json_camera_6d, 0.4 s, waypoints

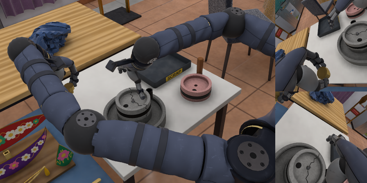R -19 -18 974, 8 76 64, -44 -55 71, 96, tips 15 -36 107, 21 130 107, 4 130 108, -12 131 105, -31 125 83. L -226 -18 938, 8 76 65, -45 60 -65, 25, tips 14 -25 124, 24 -65 126, 7 -66 125, -10 -43 56, -22 -42 51. Camera 785, -8 -76 -65
{"right": {"position": [-0.019, -0.018, 0.974], "rotation": [-0.897, 0.339, -0.285, -0.435, -0.554, 0.709], "gripper": 0.096, "thumb": [0.015, -0.036, 0.107], "index": [0.021, 0.130, 0.107], "middle": [0.004, 0.130, 0.108], "ring": [-0.012, 0.131, 0.105], "little": [-0.031, 0.125, 0.083]}, "left": {"position": [-0.226, -0.018, 0.938], "rotation": [0.887, 0.242, -0.392, -0.454, 0.604, -0.655], "gripper": 0.025, "thumb": [0.014, -0.025, 0.124], "index": [0.024, -0.065, 0.126], "middle": [0.007, -0.066, 0.125], "ring": [-0.010, -0.043, 0.056], "little": [-0.022, -0.042, 0.051]}}

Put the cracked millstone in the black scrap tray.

{"right": {"position": [-0.025, -0.012, 0.970], "rotation": [-0.898, 0.335, -0.286, -0.433, -0.558, 0.707], "gripper": 0.096, "thumb": [0.014, -0.036, 0.107], "index": [0.021, 0.130, 0.107], "middle": [0.004, 0.130, 0.108], "ring": [-0.012, 0.131, 0.105], "little": [-0.031, 0.124, 0.084]}, "left": {"position": [-0.226, -0.019, 0.937], "rotation": [0.869, 0.265, -0.418, -0.489, 0.594, -0.639], "gripper": 0.011, "thumb": [0.016, -0.045, 0.118], "index": [0.022, -0.053, 0.122], "middle": [0.006, -0.057, 0.122], "ring": [-0.010, -0.043, 0.056], "little": [-0.021, -0.041, 0.052]}}
